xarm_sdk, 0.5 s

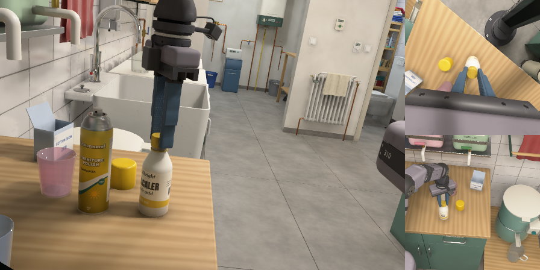R 487 -174 149, 0 0 -100, -47 88 0, 31. Camera 448 466 370, -5 -95 -31, -99 1 13
arm.set_servo_cartesian([487.1, -174.0, 149.0, 179.9, 0.3, -151.9])
arm.set_gripper_position(203)

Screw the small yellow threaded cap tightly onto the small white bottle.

arm.set_servo_cartesian([487.4, -171.7, 135.7, 179.7, -0.2, -215.8])
arm.set_gripper_position(0)
